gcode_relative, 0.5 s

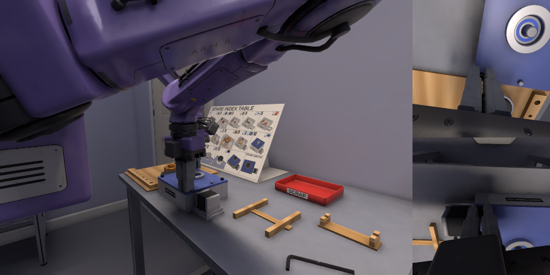R 341 -81 69, 0 -1 -100, -21 98 -1, 8. L 462 54 70, 0 0 -100, -100 3 0, 8. Base. Camera 86 -498 253, 61 78 -14, 79 -61 -2

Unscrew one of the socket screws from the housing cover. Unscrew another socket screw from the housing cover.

T1 G91 G1 X0.3 Y-0.6 Z-0.3 A0.1 B0.0 C-62.3 S23.4
T2 G91 G1 X0.1 Y0.4 Z0.7 A0.0 B0.0 C-62.7 S22.8
